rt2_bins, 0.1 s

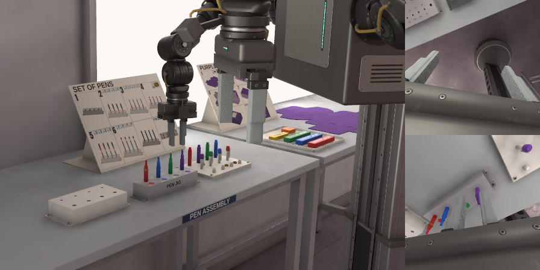R 276 -534 988, 0 5 -100, -98 -20 -1, 24. L 435 414 1271, 0 0 -100, 0 -100 0, 110. Base. Camera 730 1197 1465, -29 -93 -25, -96 29 3

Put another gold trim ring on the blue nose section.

0 114 116 126 128 128 136 199 128 128 128 128 128 128 0 128 128 128
